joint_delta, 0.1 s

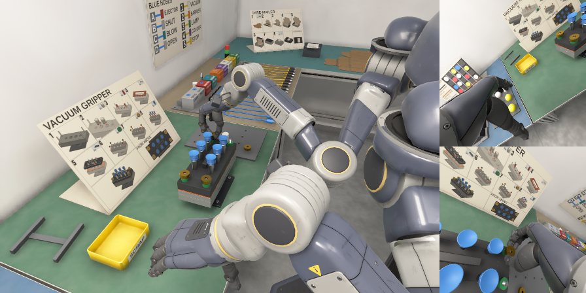R joints -65 61 70 100 -56 -77 -10, 527 -104 940, -1 0 -100, 97 -23 -1, 18, tips 16 29 125, 24 62 126, 6 63 125, -10 40 61, -21 39 55. L joints -74 -65 113 130 74 -87 14, 335 357 1000, 0 0 -100, -100 0 0, 96, tips 15 12 123, 21 -106 124, 4 -106 125, -13 -107 122, -28 -104 102. Torso joints 556. Base. Camera 210 572 1411, 32 -75 -57, -92 -40 0

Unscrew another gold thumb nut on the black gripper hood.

R573494504518689410194485t501519494i498491497m500491496r500500497l500500499 L500500499500499500499500 B500500500
